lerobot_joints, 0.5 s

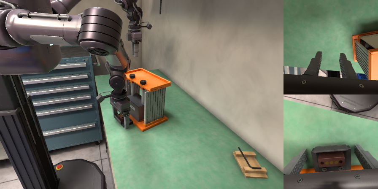R joints 92 27 -123 108 -59 -8 143, 389 -104 837, 0 0 -100, -43 90 0, 100. L joints 131 32 -131 101 -68 30 -19, 502 192 1077, 0 0 -100, 17 -99 0, 37. Torso joints 772. Base. Camera 374 -787 1329, 15 87 -46, 99 -17 0
{"right_j1.pos": 91.8, "right_j2.pos": 26.7, "right_j3.pos": -122.8, "right_j4.pos": 107.8, "right_j5.pos": -58.8, "right_j6.pos": -8.2, "right_j7.pos": 143.1, "right_grip.pos": 91, "left_j1.pos": 131.2, "left_j2.pos": 32.4, "left_j3.pos": -130.9, "left_j4.pos": 100.5, "left_j5.pos": -67.9, "left_j6.pos": 30.2, "left_j7.pos": -18.7, "left_grip.pos": 34, "t1.pos": 771.8, "forward.pos": 0.0, "left.pos": 0.0, "turn_left.pos": 0.0}

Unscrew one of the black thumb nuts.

{"right_j1.pos": 98.7, "right_j2.pos": 34.0, "right_j3.pos": -120.3, "right_j4.pos": 115.1, "right_j5.pos": -63.9, "right_j6.pos": -4.4, "right_j7.pos": 143.0, "right_grip.pos": 91, "left_j1.pos": 130.9, "left_j2.pos": 27.3, "left_j3.pos": -128.2, "left_j4.pos": 101.6, "left_j5.pos": -66.4, "left_j6.pos": 31.6, "left_j7.pos": -45.3, "left_grip.pos": 34, "t1.pos": 771.5, "forward.pos": 0.1, "left.pos": 0.1, "turn_left.pos": 0.0}
